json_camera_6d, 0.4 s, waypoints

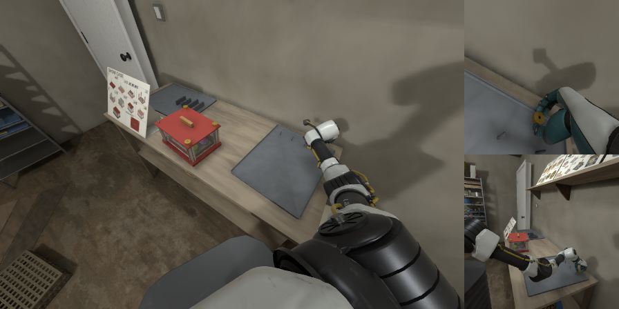R 487 -59 867, 7 59 80, 70 -60 38, 22, tips 15 30 124, 24 68 126, 6 67 124, -10 40 59, -21 39 54. Base. Camera 638, 1 -65 -76
{"arm": {"position": [0.487, -0.059, 0.867], "rotation": [-0.708, -0.539, 0.457, 0.703, -0.601, 0.381], "gripper": 0.022, "thumb": [0.015, 0.030, 0.124], "index": [0.024, 0.068, 0.126], "middle": [0.006, 0.067, 0.124], "ring": [-0.010, 0.040, 0.059], "little": [-0.021, 0.039, 0.054]}, "base": [0.000, 0.000, 0.000]}

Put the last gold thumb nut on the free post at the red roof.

{"arm": {"position": [0.464, -0.059, 0.866], "rotation": [-0.699, -0.545, 0.464, 0.712, -0.590, 0.380], "gripper": 0.020, "thumb": [0.015, 0.031, 0.124], "index": [0.024, 0.068, 0.126], "middle": [0.006, 0.067, 0.125], "ring": [-0.010, 0.040, 0.058], "little": [-0.021, 0.039, 0.054]}, "base": [0.000, 0.000, 0.000]}
